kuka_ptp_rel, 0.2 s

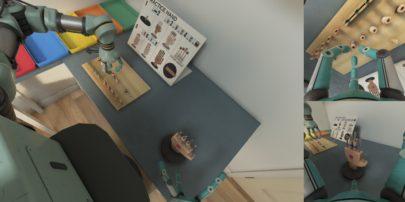R joints -26 42 -11 140 48 -11 108, 357 -145 164, 76 64 0, 56 -66 -50, 142, tips 0 -109 127, 96 55 129, -96 55 129. L joints 66 71 -77 108 -131 101 85, 420 413 79, 0 0 -100, 17 99 0, 27, tips 0 21 146, 18 -11 146, -18 -11 147. Torso joints 361. Base. Camera 199 -54 690, 38 29 -88, 75 -65 11

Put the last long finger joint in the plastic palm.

L: PTP_REL {A1 -1.18, A2 -0.23, A3 -0.08, A4 -0.47, A5 -0.12, A6 -1.42, A7 0.49}
L: GRIP(26.7)
